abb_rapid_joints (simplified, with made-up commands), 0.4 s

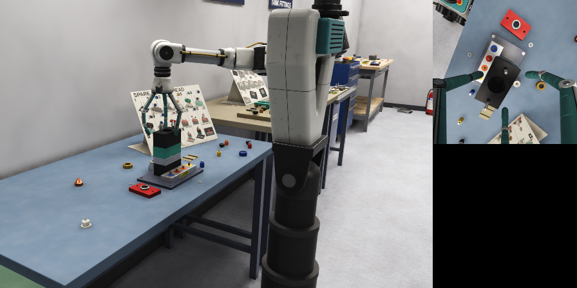R joints 71 48 -72 96 77 -95 47, 612 -285 176, 0 0 -100, 100 -2 0, 101, tips 0 -58 199, 48 28 199, -48 28 199. Torso joints 423. Base. Camera -237 823 548, 47 -84 -29, -87 -49 3
MoveAbsJ [70.9,47.8,-71.7,96.1,77.2,-94.7,46.8], v10, fine, tool0;
g_MoveTo 100.6;
Set_thumb [0.0,-58.1,199.0];
Set_index [48.5,27.8,199.2];
Set_middle [-48.4,28.4,199.3];
Set_torso [423.0];
Set_base [0.0,0.0,0.0];

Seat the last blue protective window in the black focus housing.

MoveAbsJ [73.6,48.0,-70.1,96.9,79.4,-98.3,47.3], v80, fine, tool0;
Set_thumb [0.0,-56.7,199.0];
Set_index [48.4,27.7,198.9];
Set_middle [-48.3,28.6,199.3];
Set_base [0.0,-0.1,0.0];
